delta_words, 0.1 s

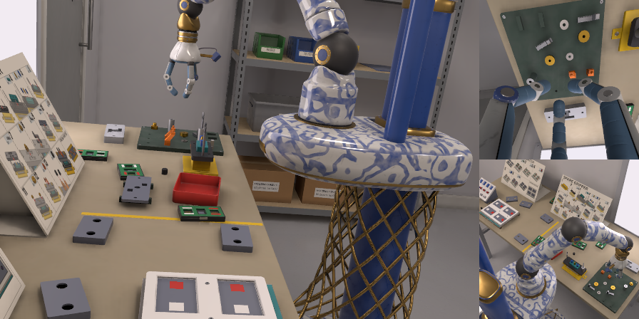R -139 281 1582, 1 100 -1, -51 -1 -86, 29, tips 0 -22 146, 19 11 147, -19 11 146. Base. Camera 426, 3 29 96, 99 -12 0

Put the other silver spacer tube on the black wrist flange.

R left 18 down 35 away 38 tipaway 1t500500500i500500500m500500500
